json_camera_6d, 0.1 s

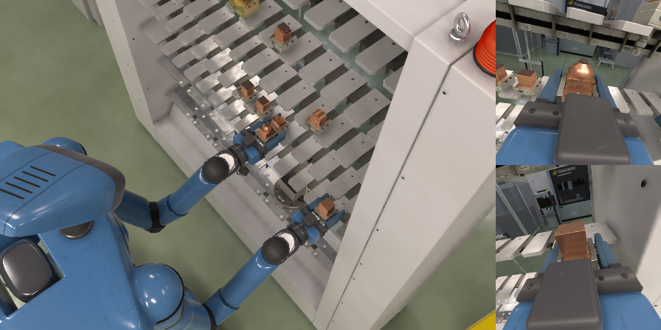R 252 122 1612, 78 -55 29, 62 68 -39, 59. L 79 -107 1649, 78 -55 29, 63 67 -39, 59. Base. Camera 2596, -2 -49 -87
{"right": {"position": [0.252, 0.122, 1.612], "rotation": [-0.020, -0.487, -0.873, 0.624, 0.676, -0.392], "gripper": 0.059}, "left": {"position": [0.079, -0.107, 1.649], "rotation": [-0.019, -0.490, -0.872, 0.626, 0.674, -0.392], "gripper": 0.059}, "base": [0.000, 0.000, 0.000]}

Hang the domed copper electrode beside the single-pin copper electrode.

{"right": {"position": [0.250, 0.121, 1.609], "rotation": [-0.020, -0.488, -0.873, 0.624, 0.676, -0.392], "gripper": 0.040}, "left": {"position": [0.088, -0.074, 1.677], "rotation": [-0.017, -0.490, -0.871, 0.624, 0.675, -0.393], "gripper": 0.040}, "base": [0.000, 0.000, 0.000]}
